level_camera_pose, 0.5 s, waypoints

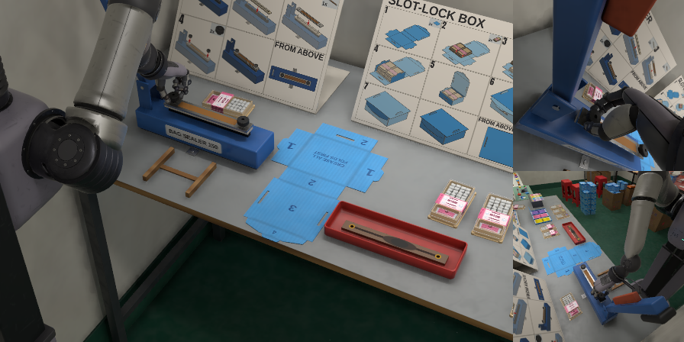R -219 1141 1535, 0 100 0, 70 0 71, 18, tips 13 24 104, 20 55 105, 4 54 105, -8 36 47. Camera 1239, -2 67 75, 100 3 0
R445785634500600500570500571018t500500500i500500500m500500500r500500500

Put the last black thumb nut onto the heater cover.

R445786634500600500570500571024t500496500i500504500m500503500r500499501
